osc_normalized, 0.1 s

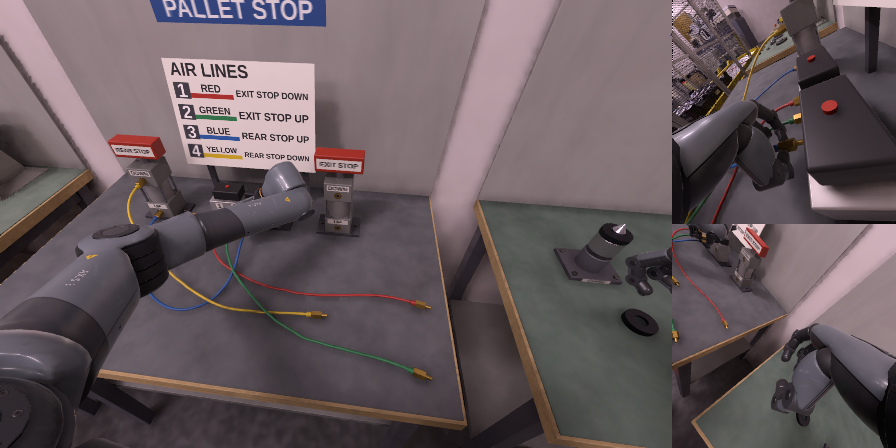R 432 -346 269, 0 0 -100, 90 44 0, 15, tips 17 24 108, 26 68 109, 6 44 75, -13 40 67. L 630 394 41, 11 15 -98, 44 -90 -9, 3, tips 17 -32 107, 25 -58 109, 6 -45 63, -14 -43 56. Base. Head 14 44. Camera 130 20 616, 70 17 -69, 24 -97 0

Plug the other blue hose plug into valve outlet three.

[0.000, 0.000, 0.000, 0.000, 0.000, 0.000, 0.68, 0.000, 0.000, 0.000, 0.000, 0.000, 0.000, 0.000, 0.000, 0.000, 0.000, 0.000, 0.000, 0.008, 0.002, -0.004, 0.001, -0.004, -0.018, 1.00, 0.000, 0.000, 0.000, 0.000, 0.000, 0.000, 0.000, 0.000, 0.000, 0.000, 0.000, 0.000, 0.000, 0.000, 0.000, 0.000, 0.000]
